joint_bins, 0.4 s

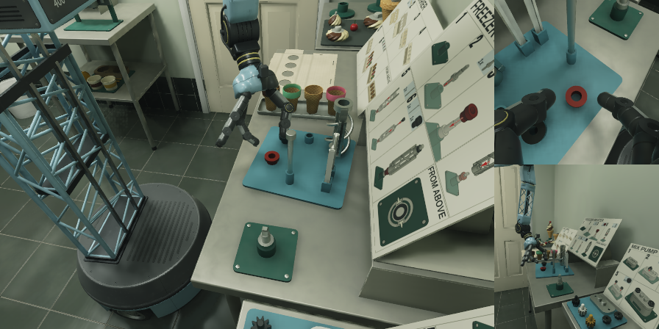R joints -3 64 11 122 71 -55 93, 592 -64 85, 29 -63 -72, -90 -43 1, 56, tips 0 -40 176, 30 125 157, 0 39 178, -30 125 157. Torso joints 741. Camera 655 -671 588, -15 69 -71, 99 13 -8

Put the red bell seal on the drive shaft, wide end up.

126 136 128 121 131 126 130 94 128 128 128 128 128 128 128 128 128 128 128 128 128
